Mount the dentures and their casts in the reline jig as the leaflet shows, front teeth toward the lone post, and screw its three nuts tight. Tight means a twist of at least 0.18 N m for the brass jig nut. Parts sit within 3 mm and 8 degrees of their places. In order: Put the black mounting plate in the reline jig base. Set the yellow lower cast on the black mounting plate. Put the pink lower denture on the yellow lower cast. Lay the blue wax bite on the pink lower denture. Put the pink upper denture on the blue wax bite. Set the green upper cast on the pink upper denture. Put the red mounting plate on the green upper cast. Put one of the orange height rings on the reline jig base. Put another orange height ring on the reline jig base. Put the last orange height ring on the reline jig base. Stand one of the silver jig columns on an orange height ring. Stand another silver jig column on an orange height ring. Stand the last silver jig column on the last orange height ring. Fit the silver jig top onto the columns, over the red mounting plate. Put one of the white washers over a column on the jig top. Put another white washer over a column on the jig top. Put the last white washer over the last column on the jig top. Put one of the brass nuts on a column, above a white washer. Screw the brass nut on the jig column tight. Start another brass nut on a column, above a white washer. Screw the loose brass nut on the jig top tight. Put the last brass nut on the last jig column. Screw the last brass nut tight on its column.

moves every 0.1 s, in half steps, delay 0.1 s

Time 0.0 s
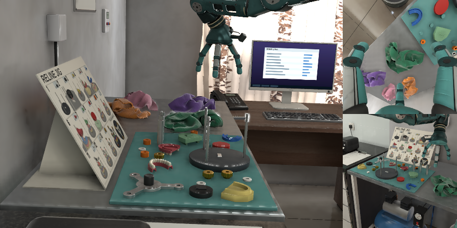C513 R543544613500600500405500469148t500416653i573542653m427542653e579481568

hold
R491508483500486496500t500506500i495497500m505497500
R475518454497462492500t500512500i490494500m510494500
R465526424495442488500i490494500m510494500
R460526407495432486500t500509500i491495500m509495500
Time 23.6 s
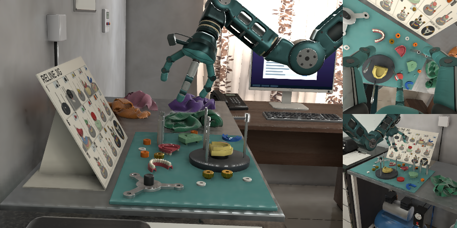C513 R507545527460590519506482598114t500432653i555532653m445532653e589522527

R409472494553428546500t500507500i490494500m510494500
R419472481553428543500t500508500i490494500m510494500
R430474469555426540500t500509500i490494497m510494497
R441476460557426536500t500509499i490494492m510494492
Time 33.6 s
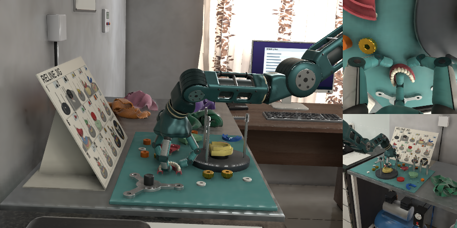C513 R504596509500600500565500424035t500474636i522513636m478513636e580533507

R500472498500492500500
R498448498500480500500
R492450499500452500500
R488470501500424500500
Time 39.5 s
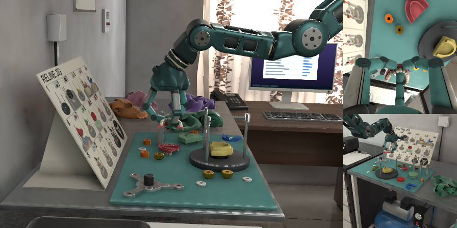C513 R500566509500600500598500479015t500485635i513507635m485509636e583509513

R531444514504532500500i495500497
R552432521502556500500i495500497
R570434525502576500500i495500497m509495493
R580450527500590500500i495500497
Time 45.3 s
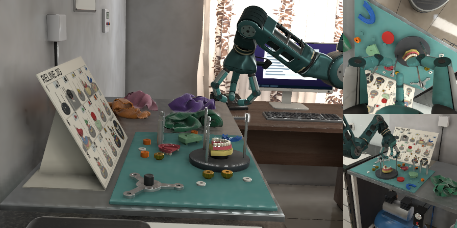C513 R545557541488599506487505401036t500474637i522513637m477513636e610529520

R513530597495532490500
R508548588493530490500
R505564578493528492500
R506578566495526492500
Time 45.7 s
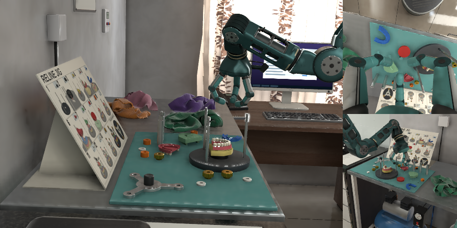C513 R548565562496600503465501406036t500474637i522513637m477513636e606526529

R508584554498524494500
R507576538498518498500
R506562524500512500500
R505534510
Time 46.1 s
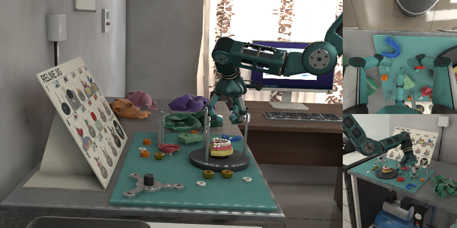C513 R549582574500600499449500414036t500474637i522513637m477513636e602523536

hold
R500500500500502500500
hold
R500498500500500500500
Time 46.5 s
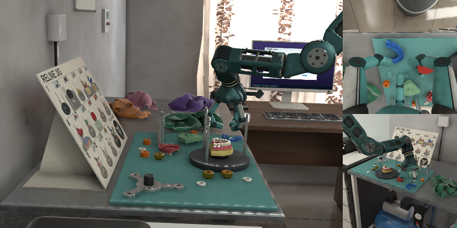C513 R550586575500600500447500415036t500474637i522513637m477513636e602522537

hold
hold
hold
R500504500
R500522498
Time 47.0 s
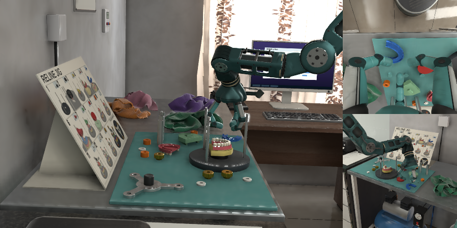C513 R550586575501600500447500415036t500474637i522513637m477513636e602522537

R500540496
R500546496
R500540498
R500524500
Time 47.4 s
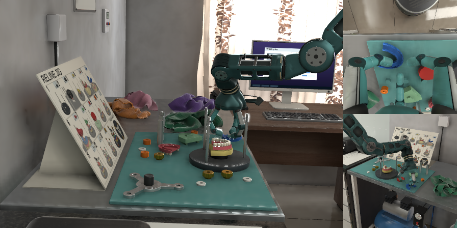C513 R550593575501600500447500415036t500474637i522513637m477513636e601521537

hold
hold
hold
hold
hold
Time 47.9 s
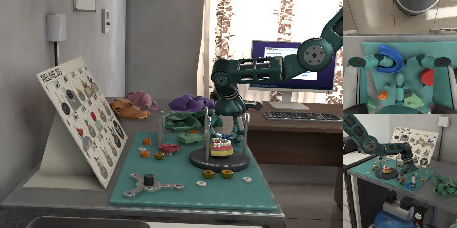C513 R550596575500600500447500415036t500474637i522513637m477513636e600521537

Rt500507500i495497500m505497500
Rt500513500i490494500m510494500
Rt500513500i489494500m510494500
Rt500499499i499499499m501499499
Rt500499498i497498497m502499498
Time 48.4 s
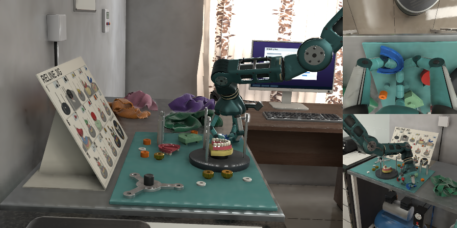C513 R550596575500600500447500415018t500484638i516509638m485509637e600521537

Rt500502496i494497494m504498496
Rm505497496
Rt500505497i494496496m505497497
hold
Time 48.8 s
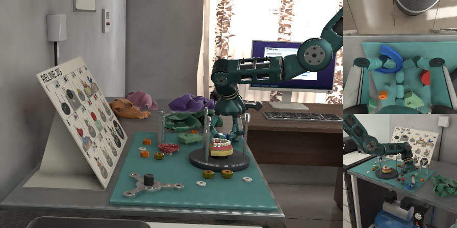C513 R550596575501600500447500415018t500482636i515509635m486508635e600521537

hold
hold
R500488500t500503499i496497498m502499499
R500476500
R500472498
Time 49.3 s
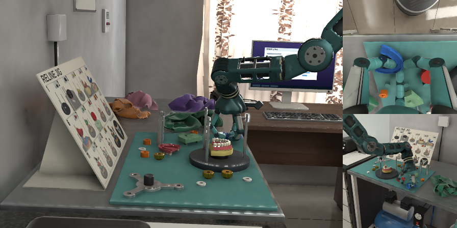C513 R550594575500600500447500415018t500482636i515509636m486508635e600521537

R502474498
R502482498
hold
hold
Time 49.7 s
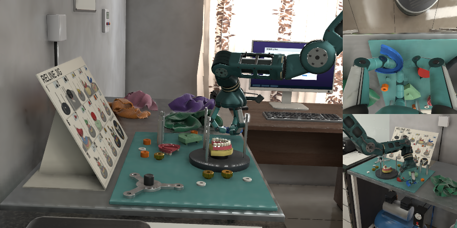C513 R550590575500600500447500415018t500482636i515509636m486508635e602522537

hold
B502500496
B508500484
R498500500 B516500466
R496502502 B523499450
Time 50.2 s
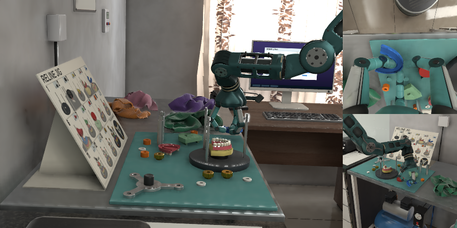C513 R550590576500600500445500416018t500482636i515509636m486508635e600522537

B529498439
B532498434
R498502502 B531498436
B529498440
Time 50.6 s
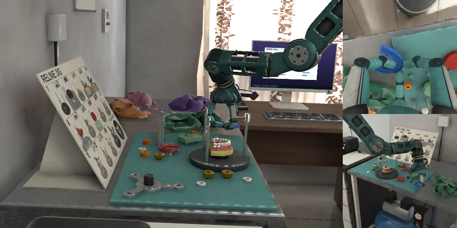C513 R548590593500600500432500427018t500482636i515509636m486508635e592522546

B524499451
R504498499 B517499466
R501498497 B508500483
hold
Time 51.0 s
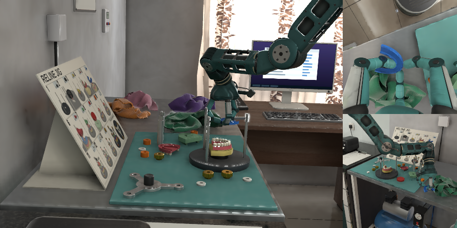C513 R550590607501600499422500438018t500482636i515509636m486508635e586522554

R503498497
hold
hold
hold
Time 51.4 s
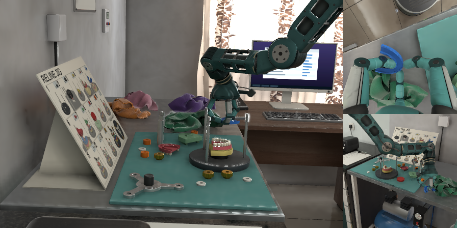C513 R550590607500600500421500439018t500482636i515509636m486508635e585522554

hold
E512500
E537500
E566500
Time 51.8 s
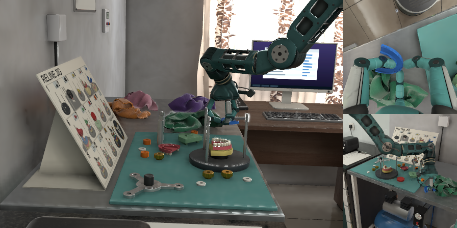C513 R550590608500600500421500439018t500482636i515509636m486508635e585522554

E583500
E577500
E552500
hold
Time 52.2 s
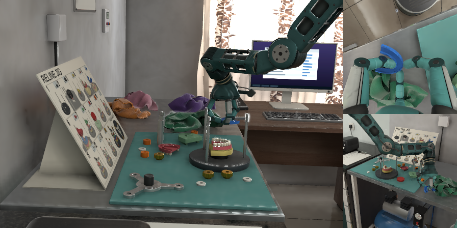C513 R550590608500600500421500439018t500482636i515509636m486508635e585522554

hold
hold
hold
hold
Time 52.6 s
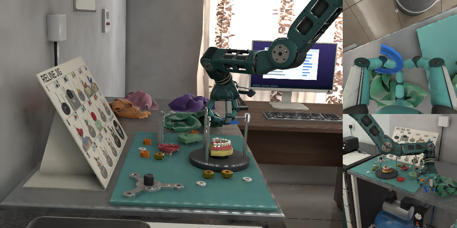C513 R550590608500600500421500439018t500482636i515509636m486508635e585522554

hold
R498486466500478500500
R495470432500456500500
R495460408500442500500t500504498i496496497
R493454398500432500500i495496496m503498498
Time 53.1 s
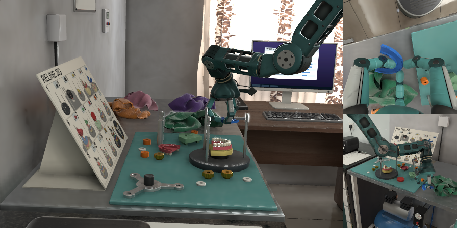C513 R549587601500600500432500427018t500482636i515509636m486508635e590526548

R493452394500428500500t500505497i494495496m504498498
R493452396500426500500i494495496
R493452398498424500500i494495496
R491452398498422500500i494495496
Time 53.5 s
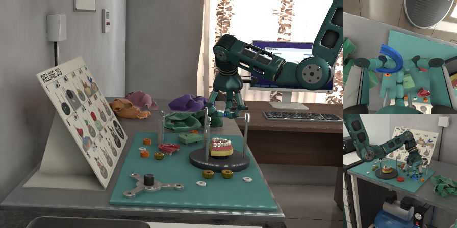C513 R548577579500600501477501403017t500482636i515508636m486508635e601533533

R493452398498420500500i494495496
R495452396498420500500
R493452396498418500500i494495496
R491454396498416500500i494495495
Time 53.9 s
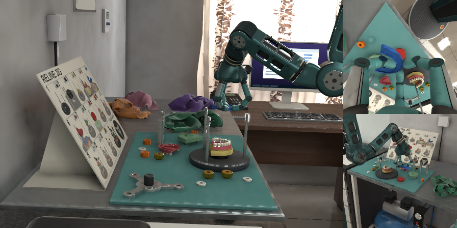C513 R546566557500600501534500406017t500482636i515508636m486508635e611536526

R491462396500412500500
R491480398500412500500
R493524410498424500500i494495495
R493564426498440500500i494495496
